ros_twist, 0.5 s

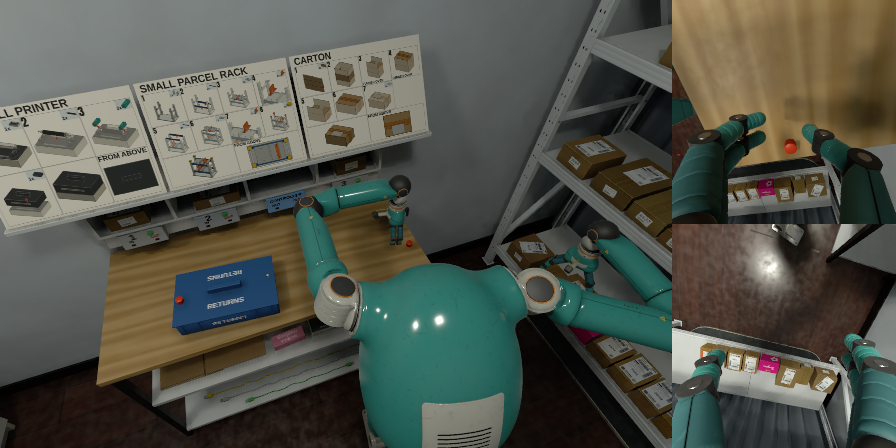R 199 -520 71, 0 0 -100, 87 50 0, 126, tips 0 -75 146, 12 74 147, -12 74 147. L 453 -3 82, -3 1 -100, 100 -4 -3, 39, tips 0 28 145, 12 -28 147, -12 -28 146. Base. Camera -365 265 1084, 67 -5 -74, -11 -99 -3

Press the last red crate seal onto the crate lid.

right_twist: {linear: {x: 0.000, y: 0.000, z: 0.000}, angular: {x: 0.00, y: 0.00, z: 0.00}}
right_gripper: {position: 0.126}
right_thumb: {thumb_x: 0.000, thumb_y: 0.000, thumb_z: 0.000}
right_index: {index_x: 0.000, index_y: 0.000, index_z: 0.000}
right_middle: {middle_x: 0.000, middle_y: 0.000, middle_z: 0.000}
left_twist: {linear: {x: 0.018, y: -0.129, z: -0.057}, angular: {x: -0.01, y: 0.01, z: -0.01}}
left_gripper: {position: 0.040}
left_thumb: {thumb_x: 0.000, thumb_y: 0.000, thumb_z: 0.000}
left_index: {index_x: 0.000, index_y: 0.000, index_z: 0.000}
left_middle: {middle_x: 0.000, middle_y: 0.000, middle_z: 0.000}
cmd_vel: {linear: {x: 0.000, y: 0.000}, angular: {z: 0.000}}
